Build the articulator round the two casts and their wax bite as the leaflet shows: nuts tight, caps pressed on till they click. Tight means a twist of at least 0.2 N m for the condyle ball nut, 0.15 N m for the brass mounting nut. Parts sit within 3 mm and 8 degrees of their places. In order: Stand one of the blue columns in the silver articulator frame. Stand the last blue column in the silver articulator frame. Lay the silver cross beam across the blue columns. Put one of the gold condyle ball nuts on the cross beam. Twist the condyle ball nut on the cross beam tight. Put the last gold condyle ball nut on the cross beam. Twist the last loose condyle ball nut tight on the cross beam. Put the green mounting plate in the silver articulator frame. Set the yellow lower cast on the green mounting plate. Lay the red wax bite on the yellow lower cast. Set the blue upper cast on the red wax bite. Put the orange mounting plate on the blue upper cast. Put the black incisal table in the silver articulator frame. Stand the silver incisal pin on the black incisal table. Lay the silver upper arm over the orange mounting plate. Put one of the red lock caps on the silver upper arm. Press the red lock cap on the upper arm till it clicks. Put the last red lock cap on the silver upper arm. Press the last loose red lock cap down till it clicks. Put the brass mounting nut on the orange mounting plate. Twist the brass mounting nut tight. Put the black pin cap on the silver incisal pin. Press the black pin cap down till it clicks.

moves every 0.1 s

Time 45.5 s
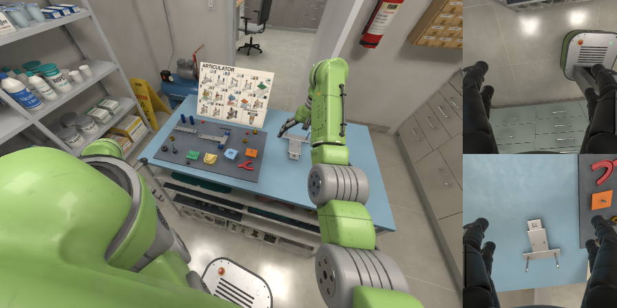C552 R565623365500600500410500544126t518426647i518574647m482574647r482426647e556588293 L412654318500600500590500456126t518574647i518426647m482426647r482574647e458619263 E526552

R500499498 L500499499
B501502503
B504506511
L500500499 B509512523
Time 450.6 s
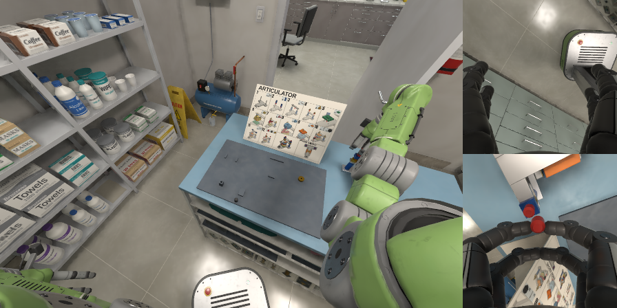C551 R634637368494600504433499425010t519485631i518512631m482506629r482494630e588587306 L376655251500600500599500517126t518574647i518426647m482426647r482574647e445620233 E490550

R551490482500480499500e532482500
R549492482500481499500
R542497484501484499500
R535504487501487499500
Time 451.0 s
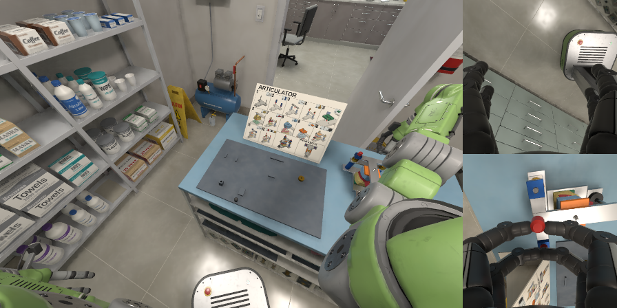C551 R654635361492600503455499411010t519485631i518511631m482506629r482494630e601576306 L376654251500600500599500517126t518574647i518426647m482426647r482574647e445620233 E490550

R526511490501490499500
R513515495501494498500
R503516499
R499510500500500499500
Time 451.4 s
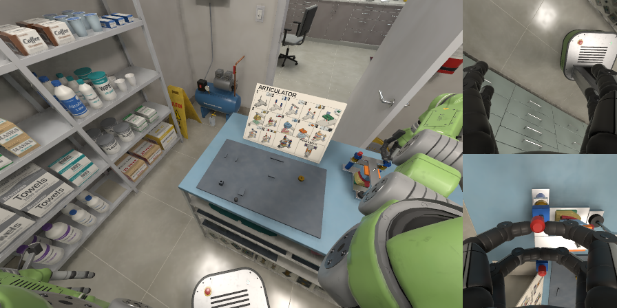C551 R659641359493600502462500407010t519485631i518511631m482506629r482494630e606574306 L376654252500600500599500517126t518574647i518426647m482426647r482574647e445620233 E490550

R499502500
hold
hold
hold
hold
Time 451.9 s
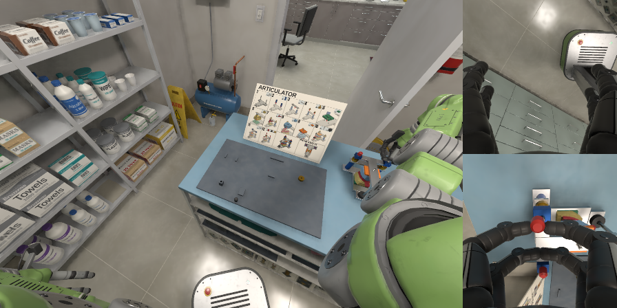C551 R660642359494600502462500408010t519485631i518511631m482506629r482494630e606574306 L376654251500600500599500517126t518574647i518426647m482426647r482574647e445620233 E490550

hold
R497499499
Ri501489493
R497499498i501489493
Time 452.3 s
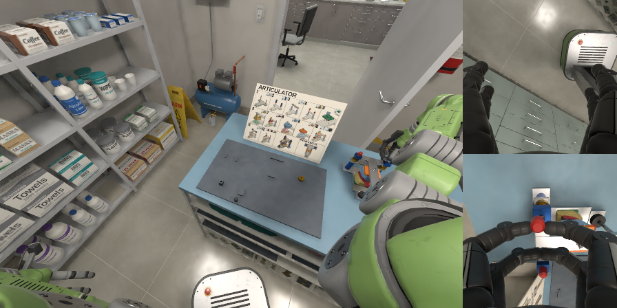C551 R659642359494600502462500408010t519485631i518511631m482506629r482494630e606574306 L376654251500600500599500517126t518574647i518426647m482426647r482574647e445620233 E490550

R498498498i501489493
Ri501489493
Ri501489493
R498501497i502489493
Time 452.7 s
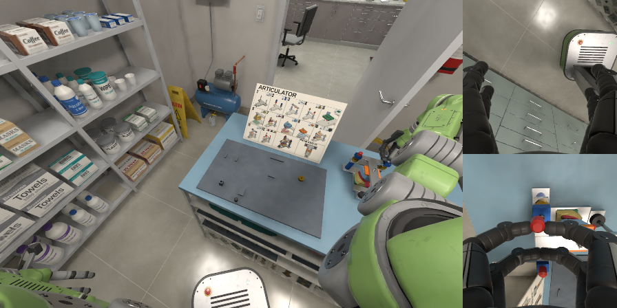C551 R659642359494600502462500408010t519485631i518511631m482506629r482494630e606575306 L376654251500600500599500517126t518574647i518426647m482426647r482574647e445620233 E490550

R496504495501500500500i502489493
R496504495i502489493
R498501496i502489493
Rt499507496i502489493
